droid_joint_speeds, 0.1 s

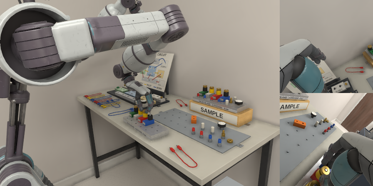R joints 111 10 -121 106 -95 100 -5, 555 -7 948, 0 -7 -100, 17 -98 7, 26, tips 21 35 153, 33 81 154, 9 81 154. L joints 91 35 -45 102 52 -105 45, 752 159 1326, 0 0 -100, -100 0 0, 119, tips 22 14 152, 30 -130 154, 6 -130 154. Torso joints 534. Camera -125 -869 1372, 58 76 -29, 78 -62 -7

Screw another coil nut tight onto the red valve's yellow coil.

[0.28, 0.12, -0.39, 0.70, -1.28, -0.57, -1.16, 0.79, 0.000, 0.000, 0.000, 0.000, 0.000, 0.000, 0.000, 0.000, 0.000, 0.00, 0.01, 0.00, 0.00, 0.00, 0.00, 0.00, 0.00, 0.000, 0.000, 0.000, 0.000, 0.000, 0.000, 0.000, 0.000, 0.000, 0.000]
